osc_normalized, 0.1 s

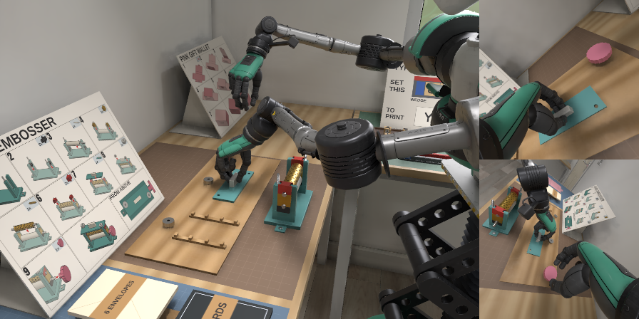R 552 -340 913, 0 1 -100, 50 87 1, 28, tips 15 25 124, 23 69 126, 6 68 126, -10 40 66, -21 39 60. L 573 -156 771, 0 0 -100, -97 22 0, 8, tips 15 -34 124, 24 -57 125, 6 -57 125, -10 -40 60, -21 -39 55. Base. Camera 459 859 1295, 9 -90 -42, -99 -10 1

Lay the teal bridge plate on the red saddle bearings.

[0.000, 0.000, 0.000, 0.000, 0.000, 0.000, 0.41, 0.000, 0.000, 0.000, 0.000, 0.000, 0.000, 0.000, 0.000, 0.000, 0.000, 0.000, 0.000, 0.000, 0.000, 0.000, -0.002, -0.001, 0.010, 0.000, 0.000, 0.000, 1.00, 0.000, 0.000, 0.000, 0.000, 0.000, 0.000, 0.000, 0.000, 0.000, 0.000, 0.000, 0.000, 0.000, 0.000, 0.000, 0.000, 0.000, 0.000]
